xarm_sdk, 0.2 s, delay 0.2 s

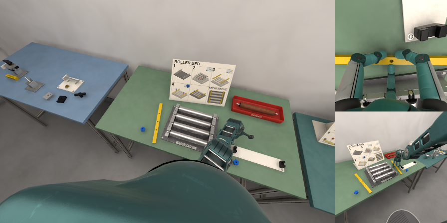R 581 -197 14, 1 1 -100, -78 63 0, 26, tips 0 -20 151, 17 10 150, -21 12 151. Base. Camera 96 26 861, 52 21 -83, 37 -93 0
arm.set_servo_cartesian([580.6, -197.1, 14.0, 179.8, 0.7, -128.8])
arm.set_gripper_position(149)
arm.move_thumb(0.0, -20.1, 150.9)
arm.move_index(16.7, 9.7, 150.4)
arm.move_middle(-21.1, 12.2, 151.4)
base.move(0.0, 0.0, 0.0)

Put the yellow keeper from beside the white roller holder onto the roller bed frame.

arm.set_servo_cartesian([580.0, -197.4, 34.4, 179.8, 0.7, -128.9])
arm.set_gripper_position(60)
arm.move_thumb(0.0, -15.5, 149.3)
arm.move_index(9.9, 5.8, 147.4)
arm.move_middle(-11.1, 6.8, 147.6)
base.move(0.1, 0.0, 0.0)
